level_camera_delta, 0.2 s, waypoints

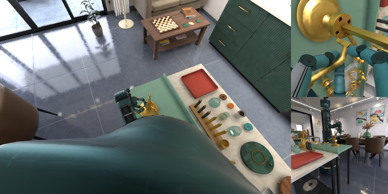R -21 786 326, 64 76 5, 73 -59 -34, 11, tips 0 -9 152, 21 12 153, -7 4 152. Base. Camera 1700, 0 89 46, 100 0 0

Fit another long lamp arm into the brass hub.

R503504504500500500489t500504498i500499499m503499499 B500500500
